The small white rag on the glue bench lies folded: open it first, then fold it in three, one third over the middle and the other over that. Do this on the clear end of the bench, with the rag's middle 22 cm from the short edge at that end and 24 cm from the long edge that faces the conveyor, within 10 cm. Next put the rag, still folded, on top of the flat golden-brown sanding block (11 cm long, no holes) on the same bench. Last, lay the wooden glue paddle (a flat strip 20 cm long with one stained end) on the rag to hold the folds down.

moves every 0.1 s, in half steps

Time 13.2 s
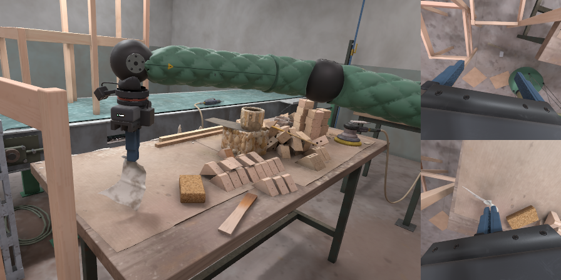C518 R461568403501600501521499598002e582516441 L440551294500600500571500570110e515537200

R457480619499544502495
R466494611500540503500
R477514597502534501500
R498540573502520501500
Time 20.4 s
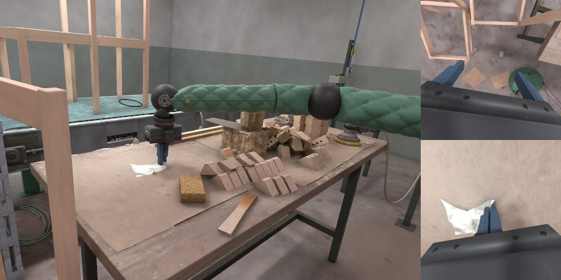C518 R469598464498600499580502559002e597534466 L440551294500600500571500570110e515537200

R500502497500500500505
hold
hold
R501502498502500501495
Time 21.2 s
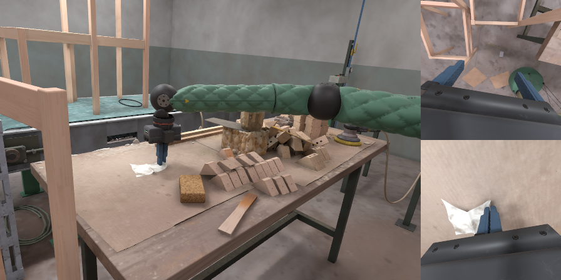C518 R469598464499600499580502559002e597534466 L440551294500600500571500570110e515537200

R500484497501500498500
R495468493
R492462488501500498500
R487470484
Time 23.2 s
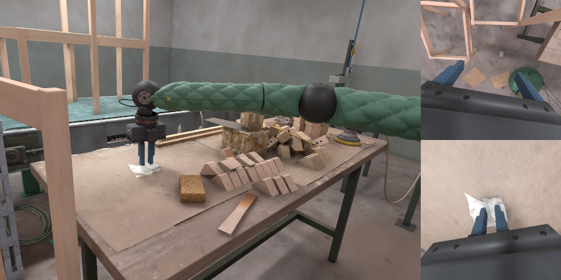C518 R458594456500600500581500559018e585533450 L440551294500600500571500570110e515537200

R486442476500502500500
R475440460500504500500
R477450459500506500500
R485464470 L503498500
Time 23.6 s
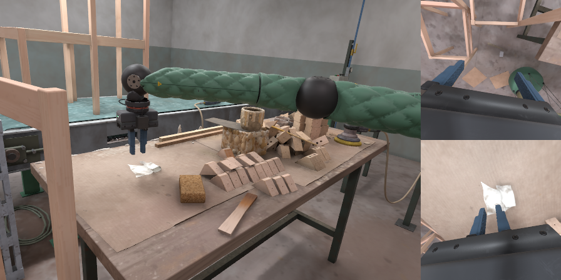C518 R453583449500600500582500557022e580528441 L440551294500600500571500570110e515537200

R496482486
R503492492502500501503
hold
R507498501 L503496502
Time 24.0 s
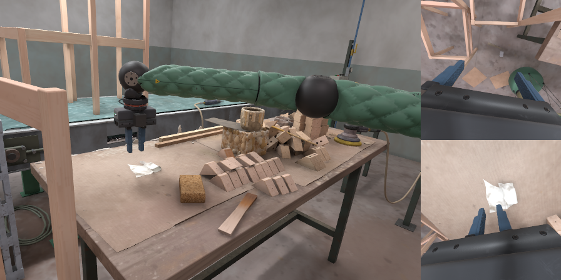C518 R451581448500600500582500557025e579527438 L440551294500600500571500570110e515537200

hold
R506498499
L503496500
hold
R507496498
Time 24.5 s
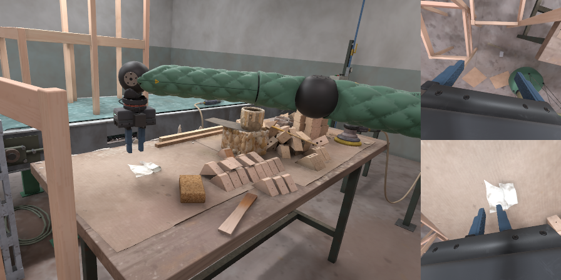C518 R451582448500600500582500557025e579527438 L440551294500600500571500570110e515537200

hold
R507498498
R507512498500498500500
R507536498500494500500
R507556498498492499500
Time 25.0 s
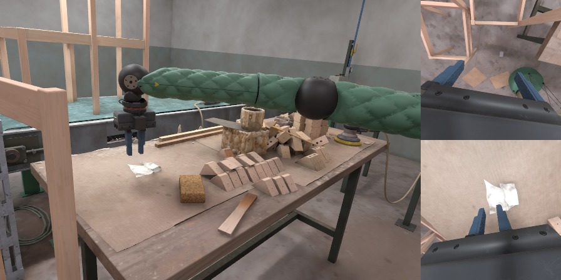C518 R451585447500600500581499558025e579529438 L440551294500600500571500570110e515537200

R507560498500492497500
R507552495501494498500
R508538496
R508522499502498501493
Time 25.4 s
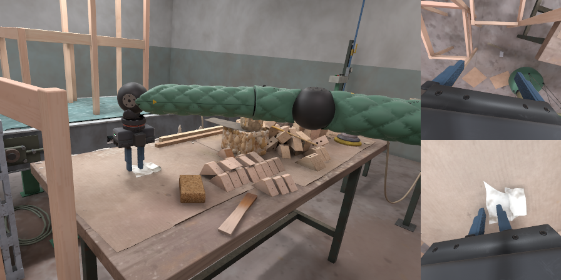C518 R451597447502600500579498562025e578535436 L440551294500600500571500570110e515537200

R510506500
R510502500499500502486
R510500503
R509500502500500500496
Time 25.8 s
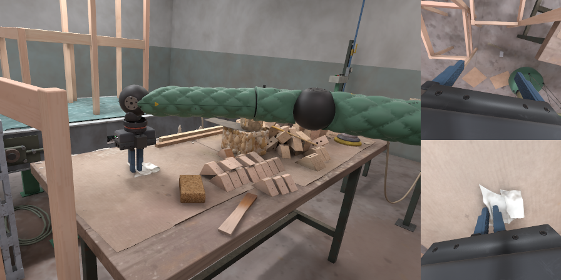C518 R452598447501600500578499562010e579535438 L440551294500600500571500570110e515537200

R509502502
R509502502500500500495
hold
hold
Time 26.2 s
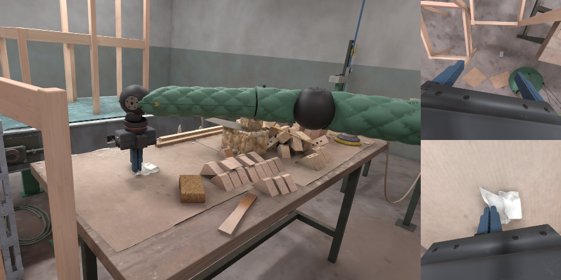C518 R452598448501600501578499562002e579535439 L440551294500600500571500570110e515537200

hold
R506498502494500508500
R505492504483500522500
R508484506472500532500
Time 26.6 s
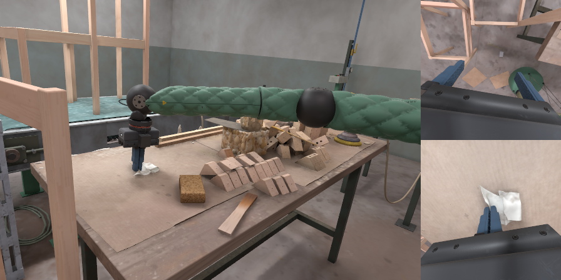C518 R452597449491599493578511562002e583536446 L440551295500600500571500570110e514537200

R509476505470500535500e555522585
R510474503465502541500e564540589 L504496498
R514476508459500549500e584570597
R522480517459500549500e587584590
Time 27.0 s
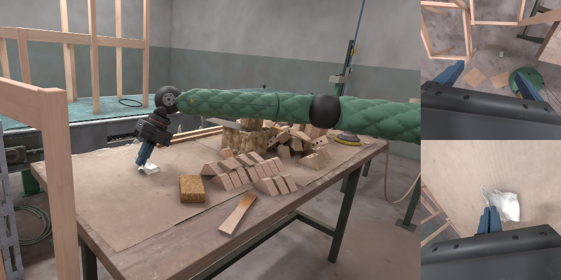C518 R455593450462587470569549554002e600542470 L440551294500600500571500570110e515537200

R528486522467500538500
R531490522480500525500 L501498498
R531500522
R526510518
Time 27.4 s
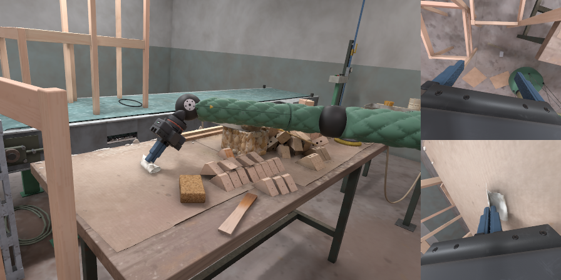C518 R461593454449577460560564548002e615552482 L440551294500600500571500570110e515537200

R519518515
R514516508499500502512
hold
R502506504
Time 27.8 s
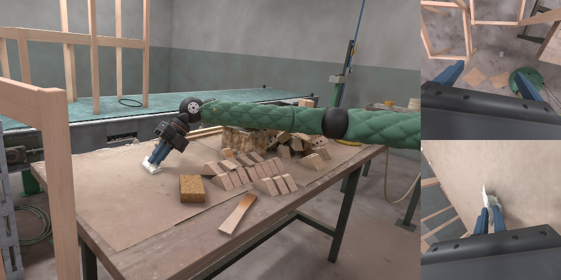C518 R462595456449576460559565547014e618555484 L440551294500600500571500570110e515537200

R499502502
R503492502
R514478508
R517468511507500491496
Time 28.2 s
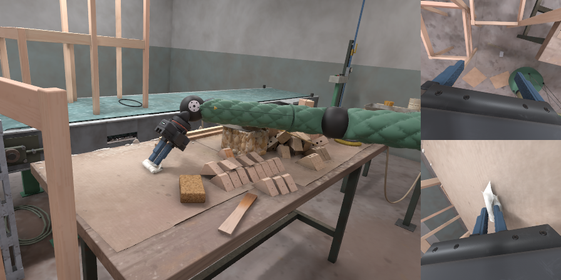C518 R464593457450577460560564547014e618554484 L440551294500600500571500570110e515537200

R509466505522500472500 L504494501
R496470492536500455492 L503496500
R487474490545500446500
R486476489545500446495 L501498498
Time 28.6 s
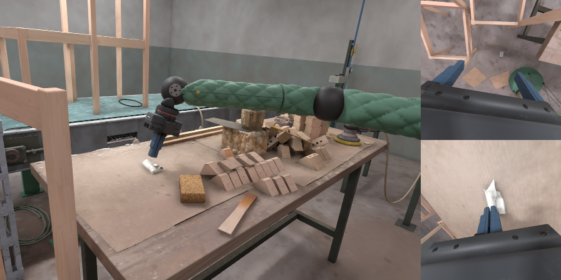C518 R462588456478596482575528560000e604536474 L440551294500600500571500570110e515537200

R489476491539500454500
R496478492530500465500 L504494501
R501486498518500481500
L506494502
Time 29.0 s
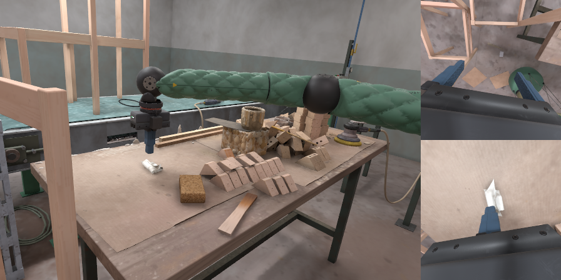C518 R460585456499600499578501562000e589527455 L440551294500600500571500570110e514537200

R504498501
R502498497 L503498500
R504498498 L501498498
hold
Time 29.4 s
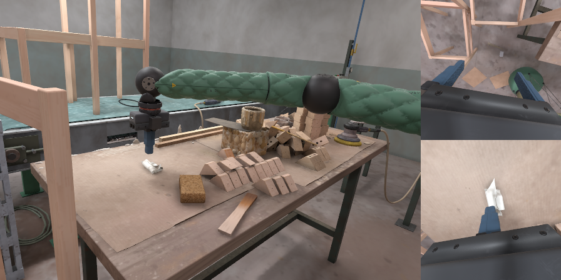C518 R460585455499600499578501562000e588527454 L440551294500600500571500570110e515537200

R504506498504502495500
R503524492509500489500 L504496501
R503536490510500487500
R505540497510500490500
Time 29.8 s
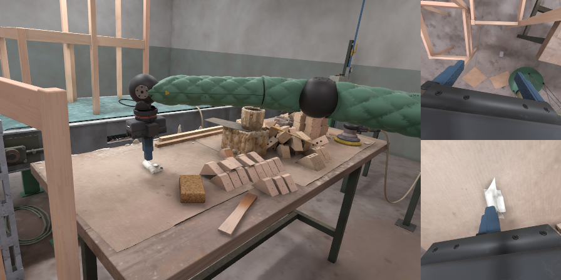C518 R460591454507600504578492562000e585529448 L440551294500600500571500570110e515537200

R509536502507500495500
R512532504
R513522506500500500510 L503496500
R513508506
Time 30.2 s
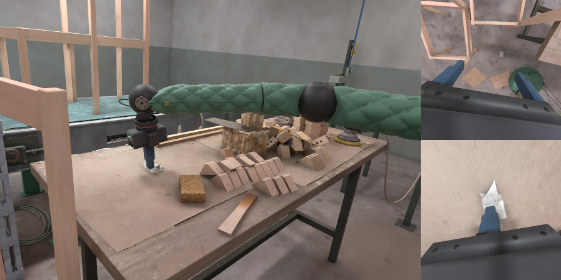C518 R462597455508599506578489562007e584532448 L440551294500600500571500570110e515537200

R512498507500500500521
R512500507
R512500507500500500509
R514498508
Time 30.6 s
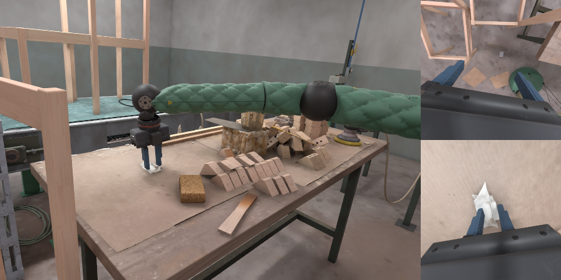C518 R464597456508599506578490562030e586532451 L440551294500600500571500570110e515537200

R512500504
L503496500
R504486501
R503462500501502498500
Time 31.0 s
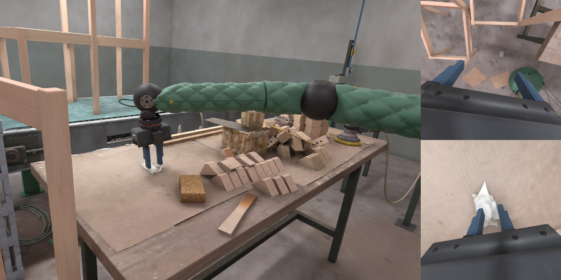C518 R464595457509599506578489561030e587531453 L440551294500600500571500570110e515537200

R503452500502518501500
R503464500502546504500
R503482500501566506500
R502488497501572506500
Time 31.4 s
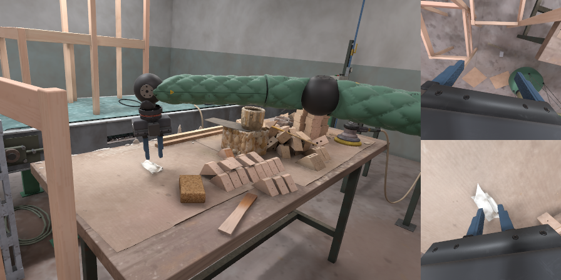C518 R464589457508600504595491530030e587528452 L440551294500600500571500570110e515537200

R501486498501574506497
R501486498499574507500
R502484497499574507500
R502486497501574506500
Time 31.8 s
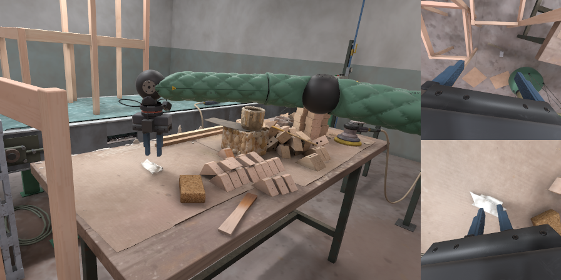C518 R464587456505600501597495476027e588527454 L440551294500600500571500570110e515537200

R500486497501574506500
R500486497501574506500
R501486498501566506500
R504488498501552506500
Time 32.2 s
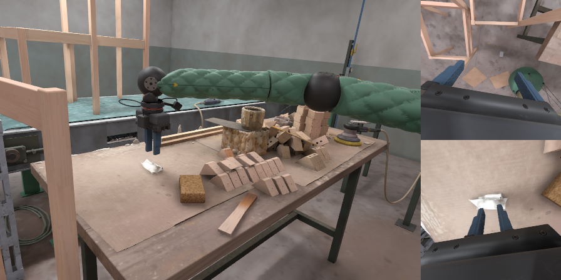C518 R463584456501600500573499432027e590525456 L440551294500600500571500570110e515537200

R503490500500532503500
R503494500500514503500
hold
R504498501500500500500
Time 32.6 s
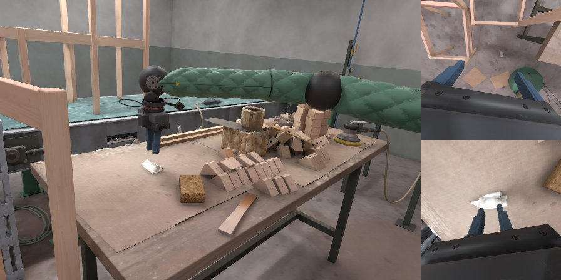C518 R463584456500600500565500424027e591524457 L440551294500600500571500570110e515537200

hold
hold
R504520498
R505540497
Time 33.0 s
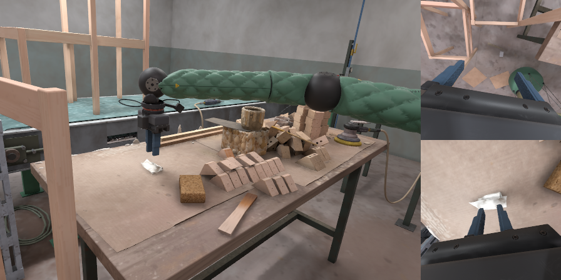C518 R463587456500600500566500425027e590525457 L440551294500600500571500570110e515537200

R504550495500498500500
R502540497
R505536497
R506528499500500500490
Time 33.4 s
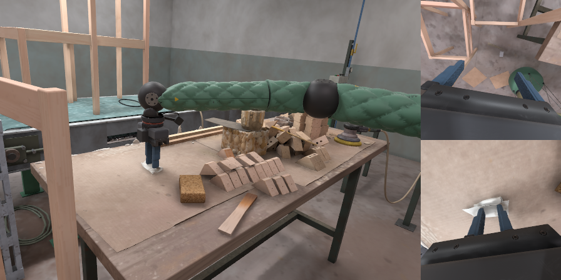C518 R463596455501600500566500425027e590530457 L440551294500600500571500570110e515537200

R503514500
R501502498499500502490
R504500498499500502491
R504500501500500500493
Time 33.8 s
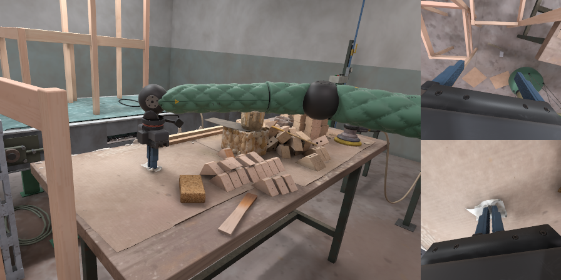C518 R463597455500600500566500425007e590532457 L440551294500600500571500570110e515537200

R503500500
hold
R503500500500500500495
R504496501
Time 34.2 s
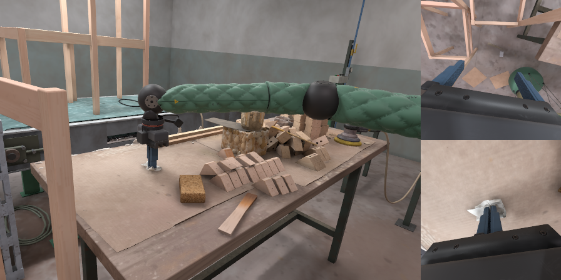C518 R463597455501600500566500425002e590532457 L440551294500600500571500570110e515537200

R506478499
R506454499e489486481
R507432495e489472481
R513424490502502501500
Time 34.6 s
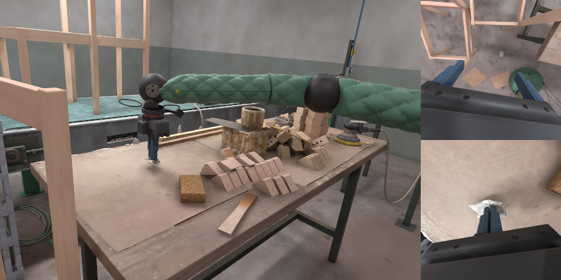C518 R463587454500600500566500425002e591526457 L440551294500600500571500570110e515537200

R535440469500514500500
R554464448500528500500
R568480437500534500500
R570488431497534500500
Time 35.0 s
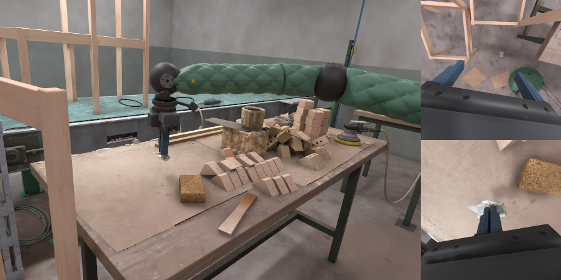C518 R475580443500600501550501414002e598519466 L440551294500600500571500570110e515536200

R573492428497534500500
R574494426498534499500e524488521
R577494426498536499500
R573494430498536499500
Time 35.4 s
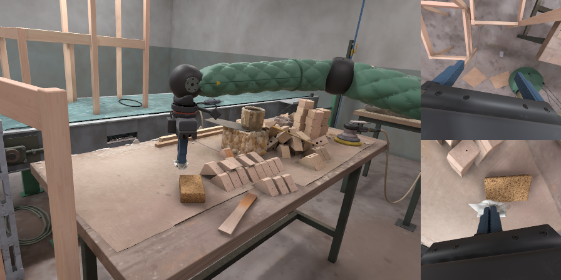C518 R490580428499600501527501404002e607514474 L440551294500600500571500570110e515537200

R558492444498528499500
R542494460498520499500
R523498477498510499500
hold
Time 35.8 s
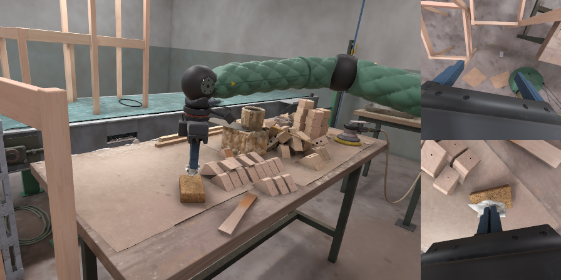C518 R497579420500600500515500401002e610511476 L440551294500600500571500570110e514537200

R504498498
hold
hold
R501512496500502500500
R502528491
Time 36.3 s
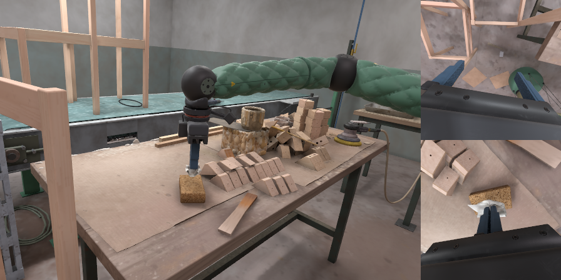C518 R497580420500600500515500401002e610512476 L440551294500600500571500570110e515537200

R502532491
R501528496
R501524498
R503520500502500501511
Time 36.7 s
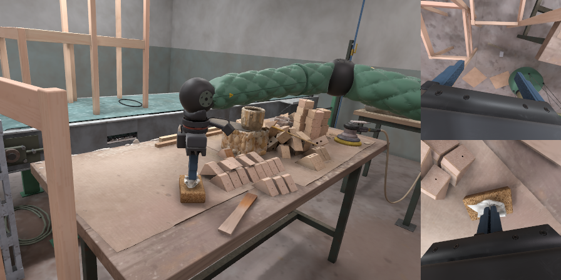C518 R496587419500600500514500401002e608516476 L440551294500600500571500570110e515537200

R503514500
R503508500500500500526
R502504501
R502500504
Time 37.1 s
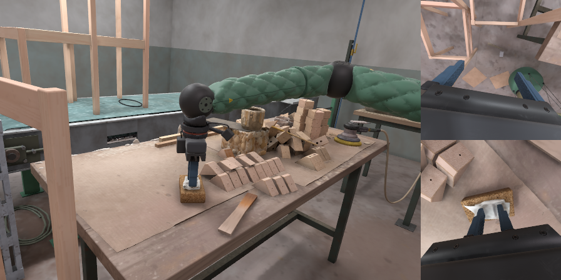C518 R496590419500600500514500401028e608517476 L440551294500600500571500570110e515537200

hold
R503492502
R503472500
R505452497
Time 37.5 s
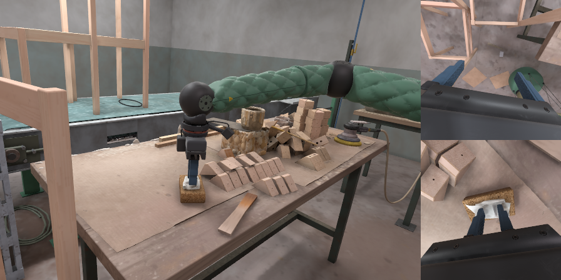C518 R496587419500600500514500401028e609516476 L440551294500600500571500570110e515537200

R516442487500492500500
R530446478500482500506
R549466467499462502500
R566488458500442500512
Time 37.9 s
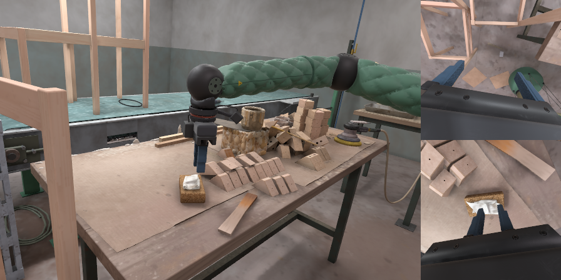C518 R502578415500600500529500404035e612511478 L440551294500600500571500570110e515537200

R574502454500434500500e516510518
R578506450500432500505e516506515
R581508449500432500500e516510515
R580508451498436499500e512520514
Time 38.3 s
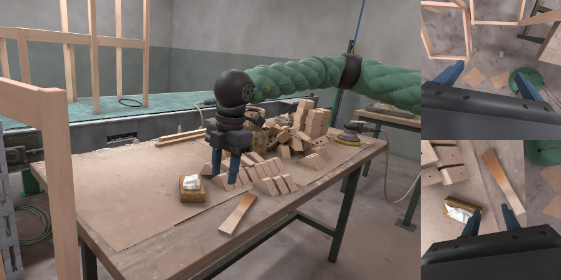C518 R518579404499600501571501430045e617510482 L440551294500600500571500570110e514537200

R564504461498448499500
R545504472498462499500
R522502485500482500500
R509498495500494500503
